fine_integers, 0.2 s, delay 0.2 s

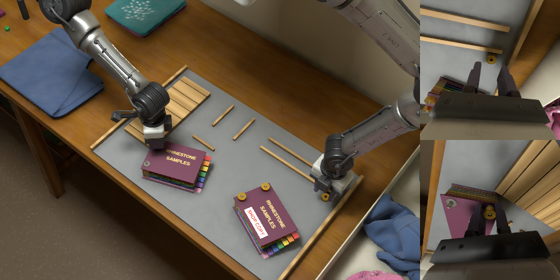R 197 -48 898, 0 0 -100, -70 -71 0, 22. L 9 397 881, 0 -1 -100, -1 100 -1, 34. Base. Camera 799 666 2185, -44 -38 -81, -65 76 0
19706,-4781,89797,-29028,11930,24,2179,907,39657,88096,-164,31386,-115,3430,0,0,0

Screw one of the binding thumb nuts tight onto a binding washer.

19619,-4747,89795,-20177,24036,-6,44,904,39679,88094,-165,31383,-116,3430,-3,-14,-1
